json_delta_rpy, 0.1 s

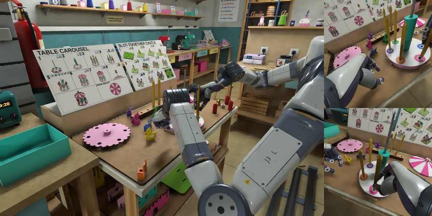R 488 -5 121, 0 47 -88, 100 -1 0, 0, tips 15 36 124, 16 56 126, 6 45 63, -10 42 56, -22 41 51. L 504 188 88, -6 -36 -93, -98 18 0, 11, tips 15 -28 125, 15 -65 126, 6 -43 74, -10 -40 66, -22 -39 59. Base. Camera 106 754 471, 57 -72 -39, -78 -62 0

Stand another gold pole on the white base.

{"right": {"position": {"x": 0.1, "y": 0.1, "z": -1.0}, "rotation": {"roll": 0.2, "pitch": -0.2, "yaw": -0.3}}}
